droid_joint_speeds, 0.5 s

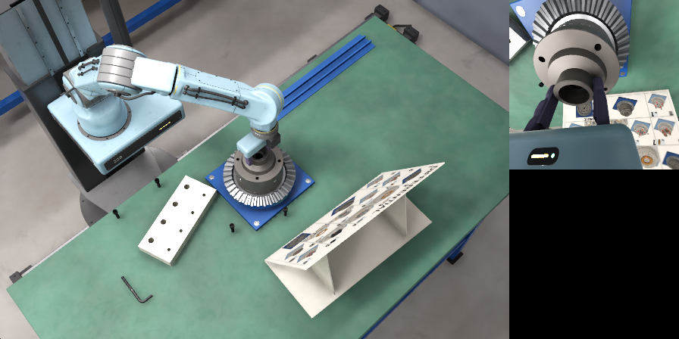R joints 4 39 45 88 -52 76 26, 560 225 149, 1 0 -100, -1 100 0, 52. Torso joints 489. Base. Camera 1176 -290 1453, -39 30 -87, 66 75 -4

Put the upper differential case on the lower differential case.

[0.02, 0.01, 0.01, 0.01, 0.02, -0.04, 0.01, 0.07, 0.001, 0.000, 0.000, 0.000]
